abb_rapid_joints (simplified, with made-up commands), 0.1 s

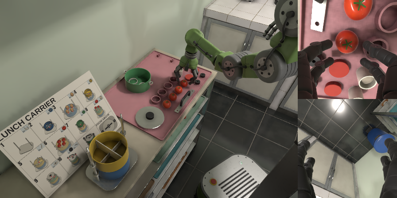R joints 32 -23 73 61 123 144 27, 409 -399 201, 0 0 -100, 42 91 0, 126, tips 18 -74 147, 18 74 147, -18 74 147, -18 -74 147. L joints -9 3 38 47 142 106 15, 527 149 40, 1 8 -100, 77 63 6, 52, tips 18 34 146, 18 -34 146, -18 -34 146, -18 33 146. Torso joints 847. Base. Camera -171 815 859, 59 -37 -72, -53 -85 0
T_ROB_R: MoveAbsJ [31.6,-23.3,73.3,60.7,123.5,143.7,26.7], v10, fine, tool0;
T_ROB_R: g_MoveTo 126.1;
T_ROB_R: Set_thumb [18.4,-73.8,146.7];
T_ROB_R: Set_index [18.4,73.7,146.7];
T_ROB_R: Set_middle [-18.4,73.7,146.7];
T_ROB_R: Set_ring [-18.4,-73.7,146.7];
T_ROB_L: MoveAbsJ [-8.7,2.8,37.6,47.0,141.8,106.0,14.9], v10, fine, tool0;
T_ROB_L: g_MoveTo 52.0;
T_ROB_L: Set_thumb [18.3,34.1,146.5];
T_ROB_L: Set_index [18.4,-33.9,146.4];
T_ROB_L: Set_middle [-18.4,-33.8,146.5];
T_ROB_L: Set_ring [-18.4,33.5,146.3];
Set_torso [847.5];
Set_base [0.0,0.0,0.0];

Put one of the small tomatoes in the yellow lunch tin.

T_ROB_R: MoveAbsJ [31.7,-23.4,73.4,60.7,123.5,143.7,26.7], v10, fine, tool0;
T_ROB_R: Set_index [18.4,73.6,146.7];
T_ROB_R: Set_middle [-18.4,73.6,146.7];
T_ROB_R: Set_ring [-18.4,-73.6,146.7];
T_ROB_L: MoveAbsJ [-8.6,2.8,36.8,47.1,142.5,104.6,15.5], v60, fine, tool0;
T_ROB_L: Set_thumb [18.3,33.9,145.9];
T_ROB_L: Set_index [18.4,-33.8,146.2];
T_ROB_L: Set_middle [-18.4,-34.0,146.4];
T_ROB_L: Set_ring [-18.4,33.6,146.3];
Set_base [0.1,0.0,0.0];
